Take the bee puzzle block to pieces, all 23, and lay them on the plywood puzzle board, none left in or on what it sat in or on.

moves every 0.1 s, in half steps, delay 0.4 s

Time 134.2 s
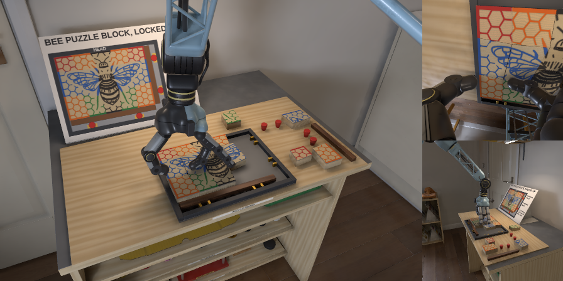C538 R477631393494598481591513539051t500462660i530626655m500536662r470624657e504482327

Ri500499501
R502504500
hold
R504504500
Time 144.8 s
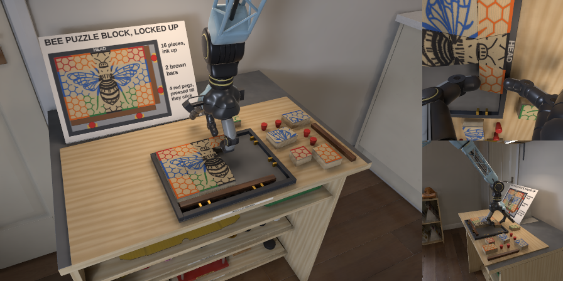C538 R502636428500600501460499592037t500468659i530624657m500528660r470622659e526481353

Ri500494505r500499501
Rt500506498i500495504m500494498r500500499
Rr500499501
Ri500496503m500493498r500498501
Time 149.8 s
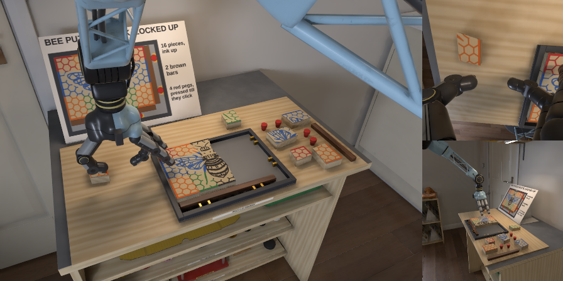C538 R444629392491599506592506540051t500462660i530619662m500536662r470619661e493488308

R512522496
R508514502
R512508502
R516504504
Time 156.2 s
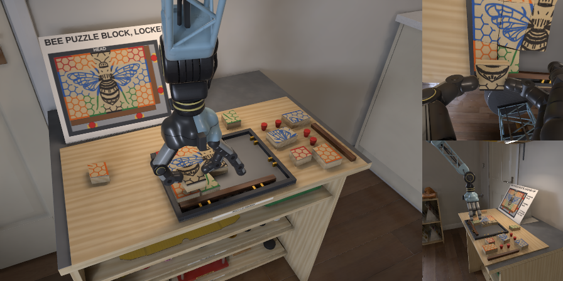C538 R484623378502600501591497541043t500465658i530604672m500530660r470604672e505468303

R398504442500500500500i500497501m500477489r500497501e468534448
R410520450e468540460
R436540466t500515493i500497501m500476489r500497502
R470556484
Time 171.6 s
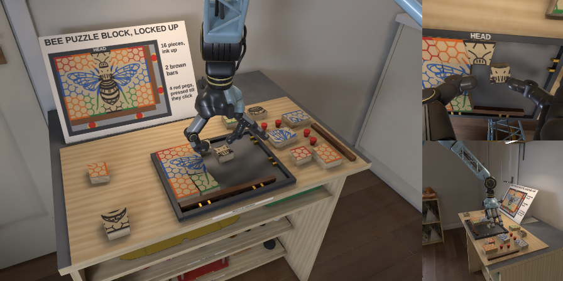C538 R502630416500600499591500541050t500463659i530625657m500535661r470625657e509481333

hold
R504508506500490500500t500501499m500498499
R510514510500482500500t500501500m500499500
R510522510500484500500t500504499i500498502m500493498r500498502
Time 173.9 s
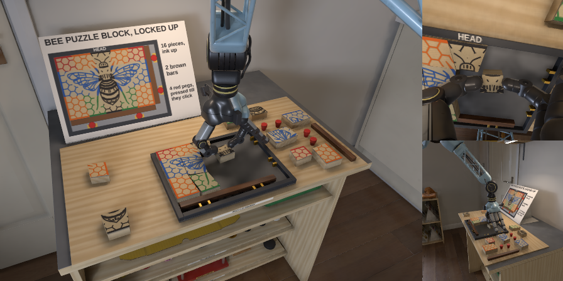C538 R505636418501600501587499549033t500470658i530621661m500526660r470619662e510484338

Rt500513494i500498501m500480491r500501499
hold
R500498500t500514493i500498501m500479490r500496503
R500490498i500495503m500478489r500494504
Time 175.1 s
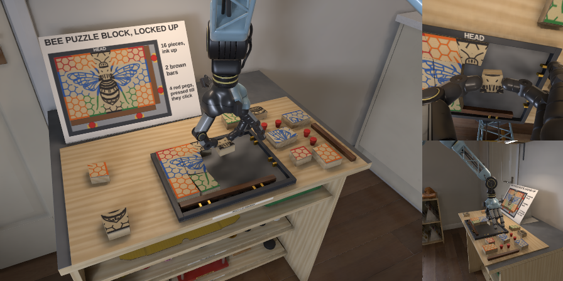C538 R505628418500600501587499549032t500471659i530602673m500526660r470606671e511480335

R432498406502428498500e498470450
R432496408502428498500e502470454
R430500410500430500500e500476458
R428500410500430500500e500480462
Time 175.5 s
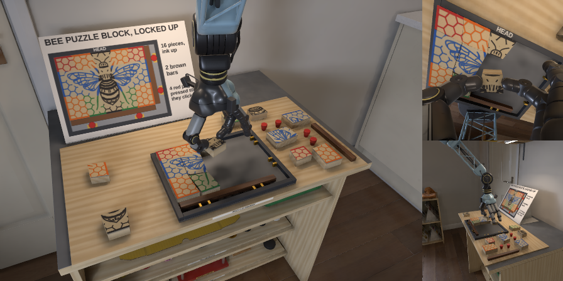C538 R496624408501600501569499573032t500471659i530596676m500526660r470597675e512474328

R428498408500430500500e500480462
R428496410500430500500
R428498414500432500500
R436510428500440500500
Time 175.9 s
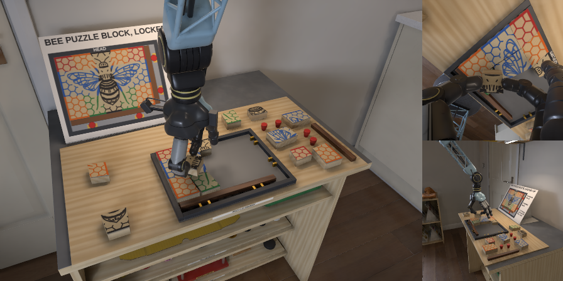C538 R482623390500600503525497597032t500471659i530595676m500526660r470595676e512468319

R450526442500452500500
R474550464500474500500
R490562484
R500556496498500502500
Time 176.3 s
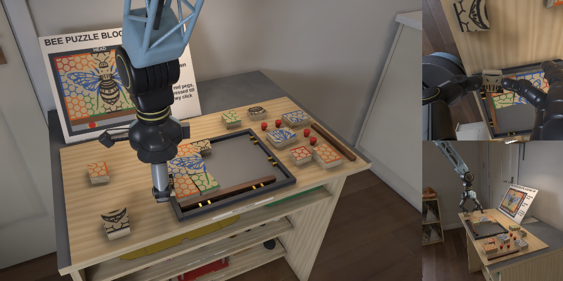C538 R468623372499600504476496597032t500471659i530595676m500526660r470595676e512464311

R500538500
R502518500
hold
R500500500
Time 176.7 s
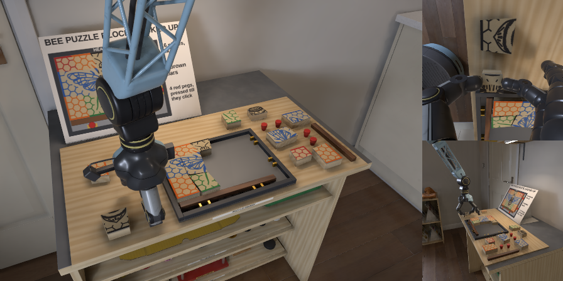C538 R463633365499600504461496592032t500471659i530595676m500526660r470595676e507469311

hold
hold
R500502500502500500500t500508496m500488495
Rt500500501m500499500
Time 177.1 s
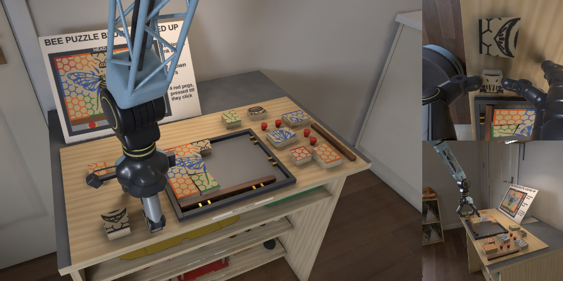C538 R463637365498600503461497592032t500471659i530595676m500526660r470595676e506472314

Rt500499500m500501500
R500498500
R500482502t500498500m500502500
R502462508t500497500i500506497m500503500r500505498
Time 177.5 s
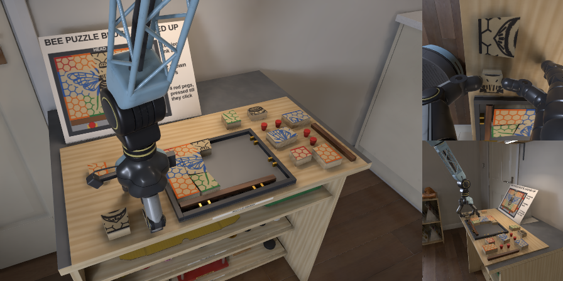C538 R463637365498600504461496592032t500471659i530595676m500526660r470595676e506472314

R516456534t500495499i500516491m500506500r500517491
R532464564498498498500i500520488r500520488
R546480592i500519488r500518488
R554490604i500515489r500514490
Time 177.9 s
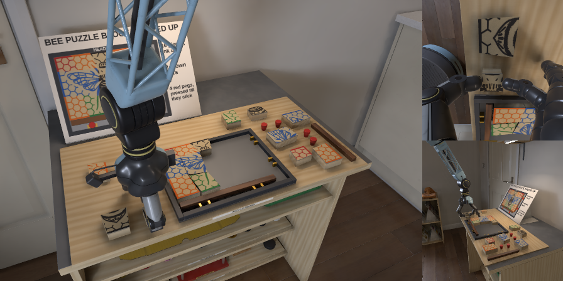C538 R463635366498600504461496592035t500469659i530595676m500527660r470595676e506471313

R560498606i500510493r500509493
R562502606498500500500i500506495r500506495e528514568
R558504604
R554504602r500505496
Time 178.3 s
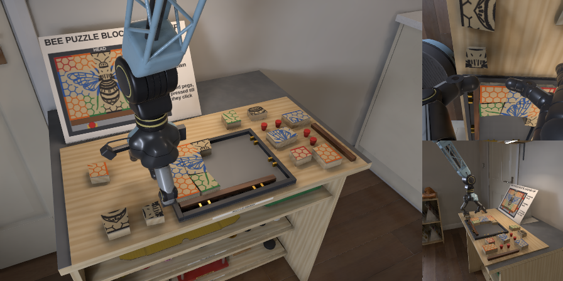C538 R469629379499600503460497592044t500465658i530616664m500532660r470616664e511468318

R550500602500498500500i500501499
R550500600r500503497
R544512586
R534528566500500500500
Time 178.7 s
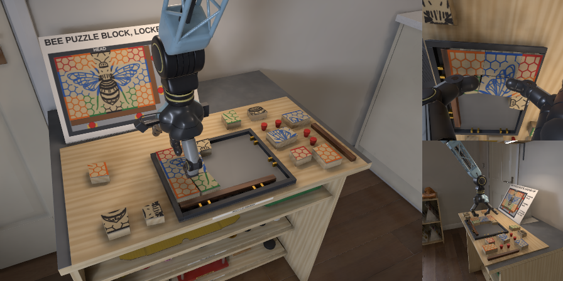C538 R481629400499600502460498591045t500465658i530624658m500533660r470621660e517471332

R518538538
R504536516
R498522502
hold
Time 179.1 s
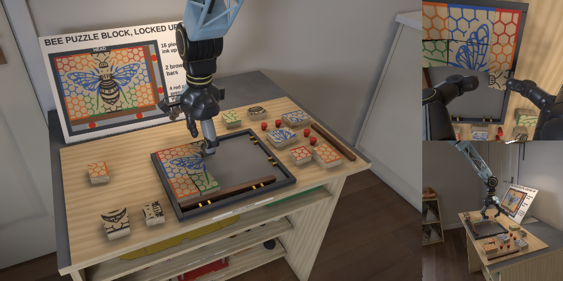C538 R490630419499600501459499591045t500465658i530625657m500533660r470625657e523476345

hold
hold
hold
Rt500501500m500496500
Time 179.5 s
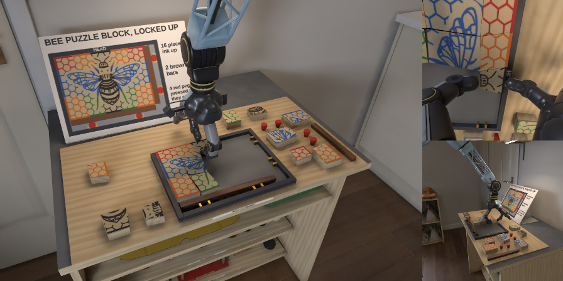C538 R491636422499600501459499591045t500465658i530625657m500533660r470625656e522482350

Rt500503500m500495500
Rt500505500m500495500
Rt500506500m500495500
Rt500501500m500495500
Rt500502499i500498502m500494498r500497502
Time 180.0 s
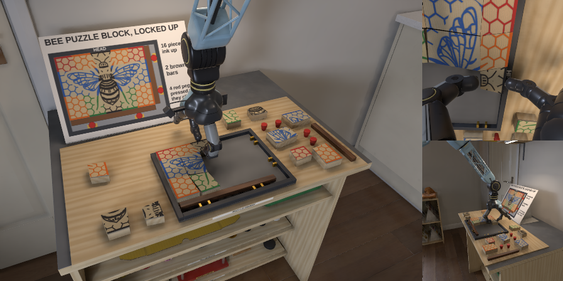C538 R491636422499600501459499591043t500465658i530625657m500531660r470625656e522481350

Ri500495504r500495504
Rt500504499i500494505m500494498r500494505
R500502500i500495504m500495498
Ri500497503r500496503
Rt500505498i500497503m500494498r500497503
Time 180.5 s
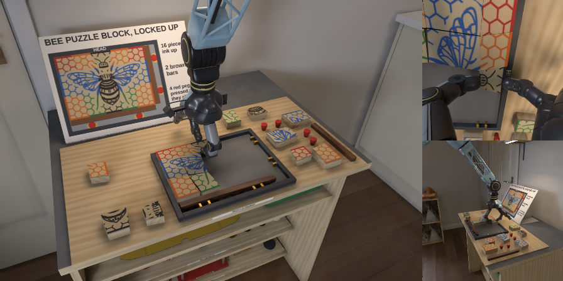C538 R491636422499600501459498591036t500468658i530624657m500527661r470624657e522481350

Ri500496503m500493497r500496503
R500498500t500506498i500499501m500492497r500496503
R500496500
R500494502t500507497i500499501m500491496r500497502
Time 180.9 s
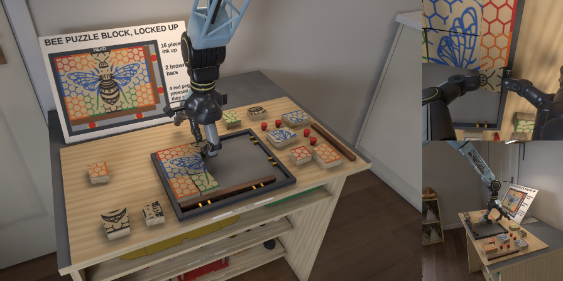C538 R491636422499600501459498591036t500468658i530619662m500527660r470618662e522481350

R500494502t500508497i500499500m500489496r500497502
R500488502
R500478500t500509497m500488495r500497502
R500464500t500509496i500503498m500487494r500497502
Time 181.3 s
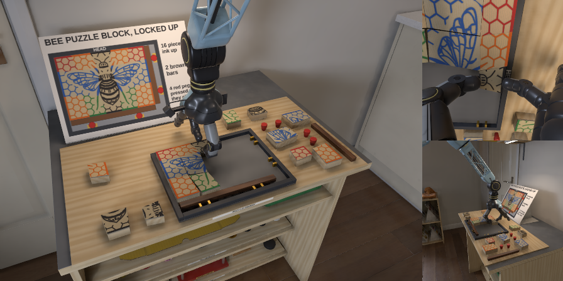C538 R491636422499600501459499591036t500468658i530617663m500527660r470614665e523481350

R498454500i500504497m500486494r500497502
R490450492500508500500t500510495i500503497m500485493r500497502
R476452480500520500500
R452470458500542500500t500511495i500497502m500483492r500497502
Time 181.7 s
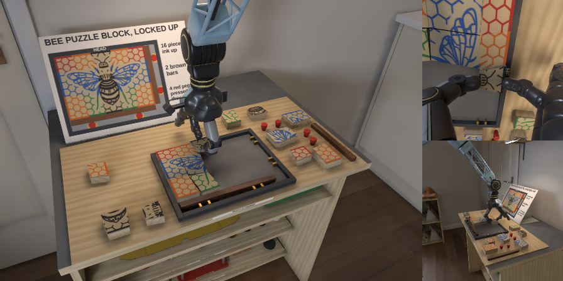C538 R491633423499600501459498591035t500469658i530611668m500527661r470611667e523480349

R428490440500562500500i500493505r500497502
R412504428500572498500e422516418
R408506422500574498500t500512494m500481491r500497502e420522412
R408502422502574500500
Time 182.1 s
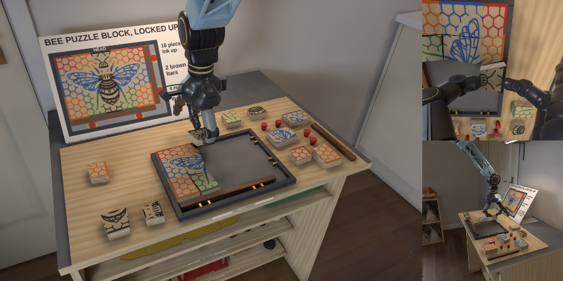C538 R489624421499600502464498593035t500469658i530614666m500527661r470608669e524474344

R410498426502576500500t500513494i500498501m500480490r500497501
R412496428502576500500
R412498426500574498500t500514493i500497501m500478489r500497501
R410500422500574498500t500515493i500496502r500497502
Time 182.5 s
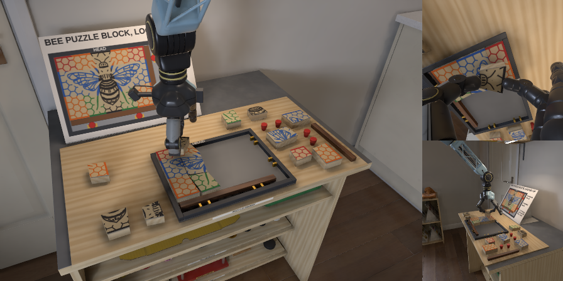C538 R473623408500600502510498599035t500469658i530608670m500527661r470605671e510476329

R410502422502574500500i500495502m500477489r500497502
R418516430502566500500i500494503m500476488r500497502
R432530444500554500500
R458550470500532500500t500516492i500495502m500475487r500497501e466552474
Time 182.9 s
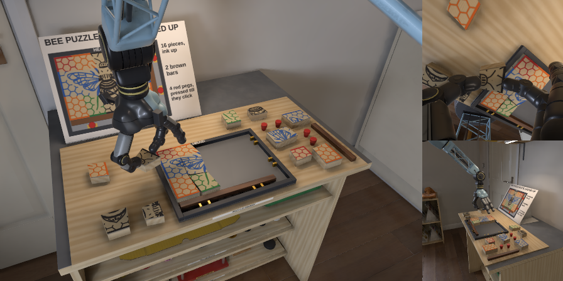C538 R456623393502600502559497580035t500469658i530605671m500527660r470601673e498481312

R484560492500514500500e474548496
R500554502
R502540504
R500520500i500499501r500499501
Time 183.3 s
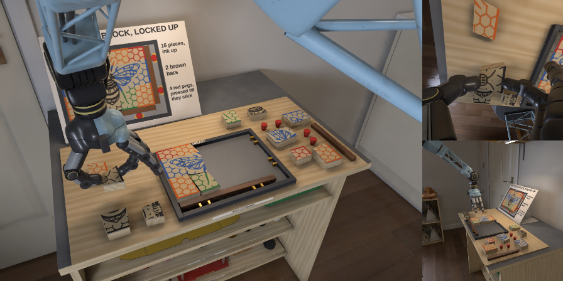C538 R439625378503600502589496545035t500469659i530599674m500527661r470598675e489490298

hold
hold
hold
Rt500508496m500487494
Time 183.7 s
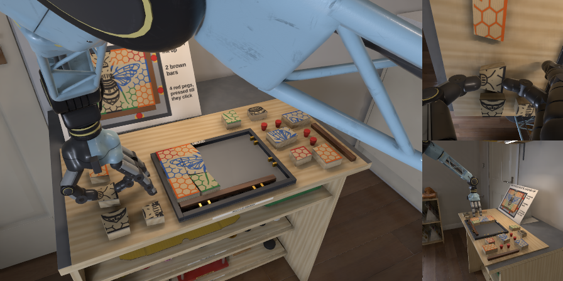C538 R437636377504600502592496539035t500469659i530595676m500527661r470596676e485498298

R502502500t500500501m500499500
Rt500499500m500501500r500501500
R502498500
R502484500t500498500m500502500
R504468502500500502500t500498500m500502500
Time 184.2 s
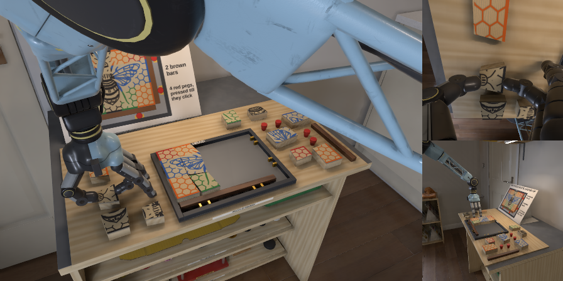C538 R437637377503600502592496540035t500469658i530594676m500527661r470595677e485498298

R518456504502500508500t500495500i500513493m500505500r500512493
R536458508504500514500t500495500i500519489m500506500r500519488
R560472512508500522500i500520488r500520487
R572490514508502528500t500498500i500518488r500516489
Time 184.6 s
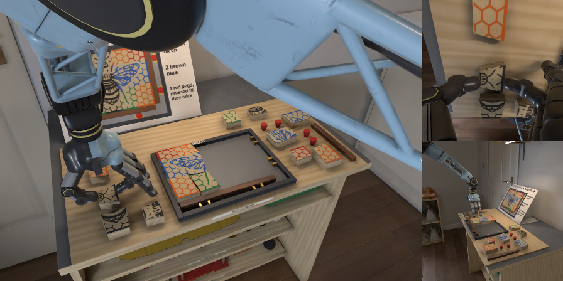C538 R437635377503600502592496540038t500468658i530594676m500528661r470596676e485497298

R568500514508502526500r500511491
R550504510506502518500i500508494m500500499r500507494
R526514504504500510500
R510524502i500502498r500503497
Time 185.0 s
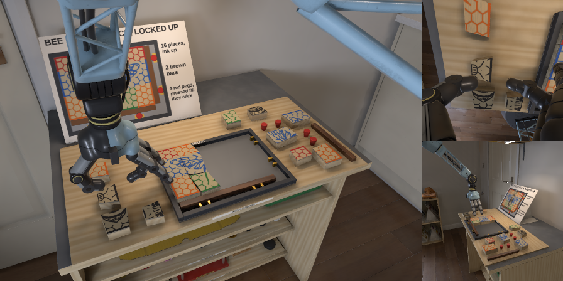C538 R445629379492600505592505540048t500463658i530614666m500534661r470615665e492485299

R506518504r500501500
R510512502i500503497
R514510502r500500499
R516506504r500502498
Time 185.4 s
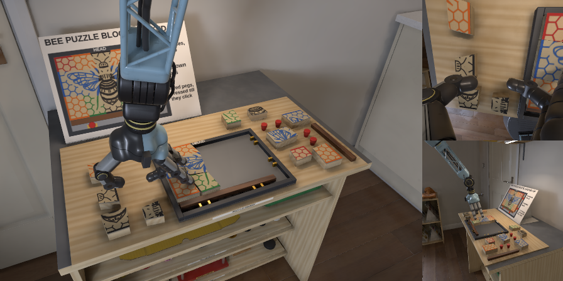C538 R453630381480598509591515540048t500463658i530623659m500534660r470621660e502474309

R516504504r500502498
R518502504r500499500
R518502506r500499501
R516502506r500499501
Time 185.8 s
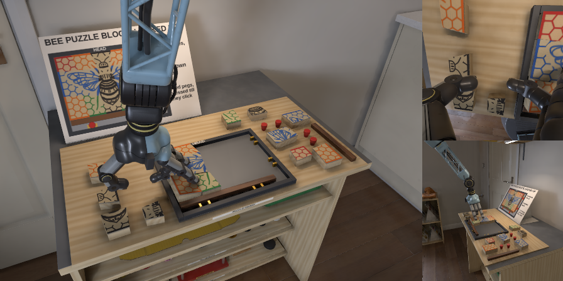C538 R456631381482598510591513540048t500463658i530622659m500534660r470624657e501475309

R512498504r500499501
R508492502r500499501
R512482502498500500500r500499502e508488496
R526476504498498498500r500499502e510486492
